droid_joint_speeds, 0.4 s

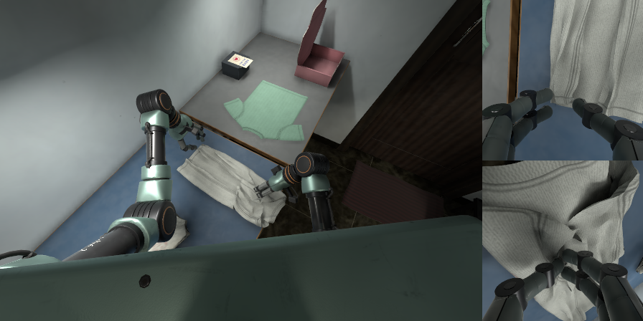R joints -13 -3 118 29 -100 -115, 356 -105 815, 6 52 -85, -53 74 42, 0, tips 0 -7 146, 12 8 148, -12 5 147. L joints 25 -7 85 12 -106 -31, 558 119 868, 7 -31 -95, -79 57 -24, 22, tips 0 20 146, 12 -19 147, -12 -19 147. Torso joints 732. Base. Camera 119 -7 1476, 49 -5 -87, -11 -99 0

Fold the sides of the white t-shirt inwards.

[-0.02, -0.06, 0.14, -0.05, -0.13, 0.03, 1.00, 0.000, 0.050, -0.026, 0.000, -0.040, -0.020, 0.000, -0.039, -0.019, 0.00, 0.00, 0.00, 0.00, 0.00, 0.00, 0.82, 0.000, 0.000, 0.000, 0.000, 0.000, 0.000, 0.000, 0.000, 0.000, 0.000, 0.000, 0.000, 0.000]
